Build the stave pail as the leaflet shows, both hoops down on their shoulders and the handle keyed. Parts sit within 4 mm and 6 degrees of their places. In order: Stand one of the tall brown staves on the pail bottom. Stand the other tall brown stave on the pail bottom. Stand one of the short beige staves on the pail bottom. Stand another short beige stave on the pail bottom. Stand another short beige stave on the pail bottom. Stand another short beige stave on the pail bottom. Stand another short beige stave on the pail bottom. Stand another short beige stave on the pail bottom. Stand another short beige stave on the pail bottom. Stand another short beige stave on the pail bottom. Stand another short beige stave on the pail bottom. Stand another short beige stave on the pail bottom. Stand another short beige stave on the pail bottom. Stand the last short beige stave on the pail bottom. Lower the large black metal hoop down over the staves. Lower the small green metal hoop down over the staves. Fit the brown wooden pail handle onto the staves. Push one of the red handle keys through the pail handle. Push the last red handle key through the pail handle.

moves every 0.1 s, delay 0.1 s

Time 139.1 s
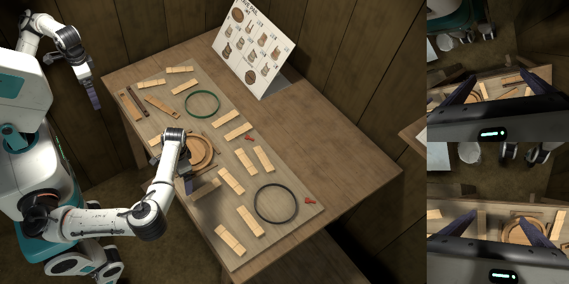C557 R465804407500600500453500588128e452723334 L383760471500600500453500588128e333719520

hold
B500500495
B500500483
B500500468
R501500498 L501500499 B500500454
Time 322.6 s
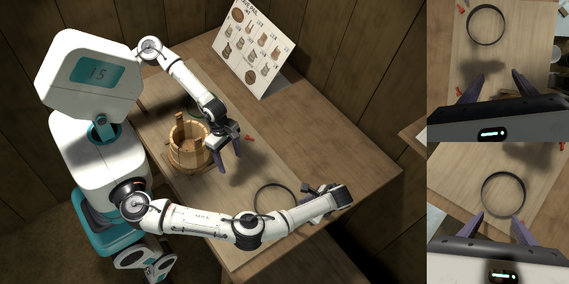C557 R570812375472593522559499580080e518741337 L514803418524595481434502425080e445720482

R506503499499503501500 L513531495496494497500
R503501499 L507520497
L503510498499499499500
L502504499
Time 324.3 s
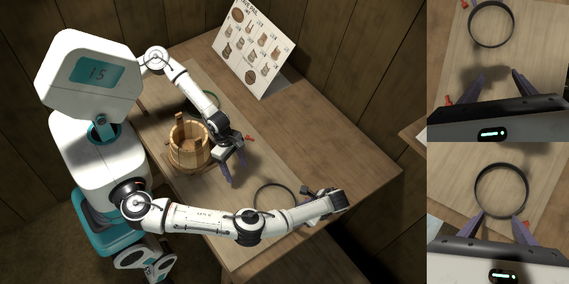C557 R568821378471593522562500579080e518744336 L518813417528594478438500421080e448726481

R480499515 L500501500
R477500517 L502507498
R477500516 L504514497
R482500514 L505517497
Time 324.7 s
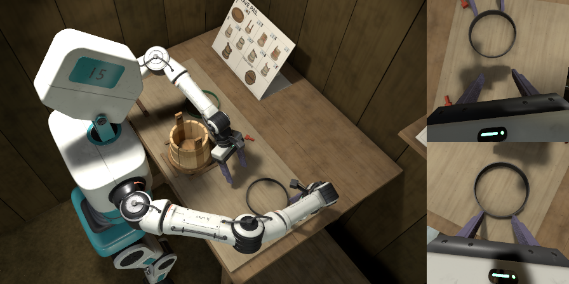C557 R559821385472593522561500579080e517742330 L519815416528594478438500421080e449728479

R486500511 L504516497
R490501508 L503512497
R493501505 L504507497
R495501503 L504503497
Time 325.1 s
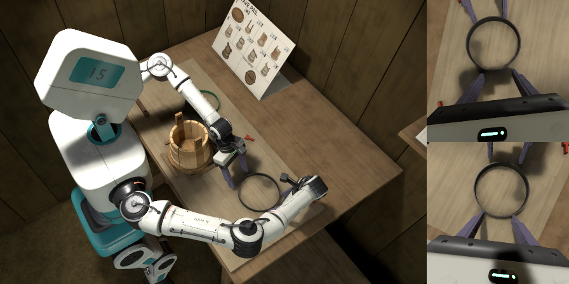C557 R554821389472593522561500579080e516741328 L521821415528594478438500421080e450732477

R497500502 L505501497
R497500503 L504500496
R497498503 L504498496499500499500
R496490504 L504489496
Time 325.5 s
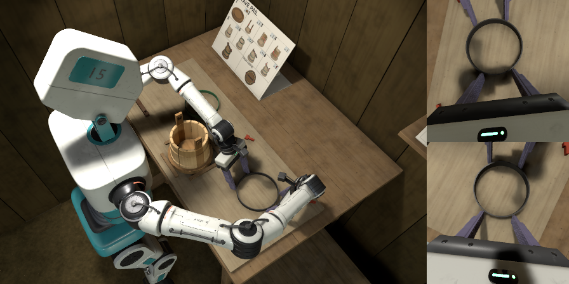C557 R553821389472594521562500579080e516741328 L522822415527594479438500421081e451733476

R496479504 L504477496
R496469504e498486498 L503466496e496481500
R495463504e498483498 L503460497e494478501
R492459506501500501500 L500458499
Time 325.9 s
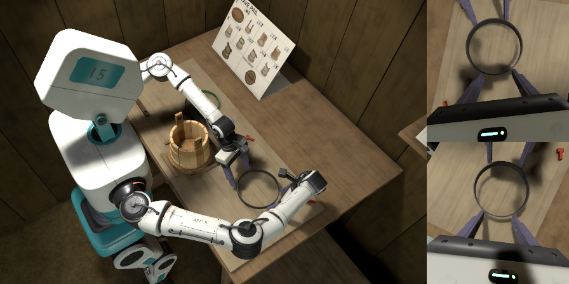C557 R553811389473594521562500579080e515735326 L522812414527594479438500421081e449726476

R488459508501501501500 L496458502498501499500
R481461512501502502500 L490460507498502499500
R475465516502502502500 L485463511499502498500
R472467518502502502500 L481465512499502498500
